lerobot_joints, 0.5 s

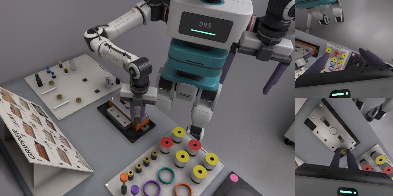R joints 73 37 -72 99 77 -99 49, 471 -166 927, 0 0 -100, -18 98 0, 23. L joints 134 37 -107 99 -54 96 -121, 407 167 1174, 0 0 -100, 0 100 0, 128. Torso joints 386. Base. Camera 1012 -13 1613, -69 -15 -71, -29 95 8
{"right_j1.pos": 72.9, "right_j2.pos": 36.6, "right_j3.pos": -71.9, "right_j4.pos": 98.8, "right_j5.pos": 77.4, "right_j6.pos": -99.3, "right_j7.pos": 48.5, "right_grip.pos": 18, "left_j1.pos": 134.5, "left_j2.pos": 37.0, "left_j3.pos": -106.7, "left_j4.pos": 98.9, "left_j5.pos": -54.0, "left_j6.pos": 96.3, "left_j7.pos": -121.4, "left_grip.pos": 100, "t1.pos": 386.2, "forward.pos": 0.0, "left.pos": 0.0, "turn_left.pos": 0.0}

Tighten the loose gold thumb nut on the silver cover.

{"right_j1.pos": 70.2, "right_j2.pos": 35.6, "right_j3.pos": -68.1, "right_j4.pos": 98.7, "right_j5.pos": 75.1, "right_j6.pos": -102.0, "right_j7.pos": 110.5, "right_grip.pos": 13, "left_j1.pos": 134.5, "left_j2.pos": 37.0, "left_j3.pos": -106.6, "left_j4.pos": 98.8, "left_j5.pos": -54.0, "left_j6.pos": 96.4, "left_j7.pos": -121.4, "left_grip.pos": 100, "t1.pos": 385.6, "forward.pos": -0.2, "left.pos": 0.0, "turn_left.pos": 0.0}
